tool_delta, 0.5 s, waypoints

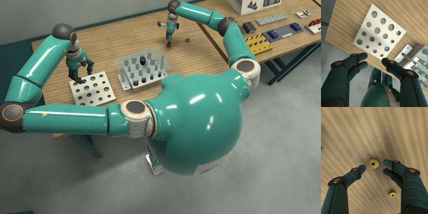R 124 863 908, 0 100 0, 4 0 100, 39, tips 0 -29 145, 12 28 147, -12 28 146. L -284 704 491, 0 100 0, 58 0 82, 32, tips 0 25 146, 12 -24 146, -12 -24 147. Base. Camera 1771, 7 89 44, 100 -8 0

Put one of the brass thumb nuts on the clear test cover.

R499497500500500500501t500499501i500500500m500499500 L500500500500500500501t500500500i500500500m500500500
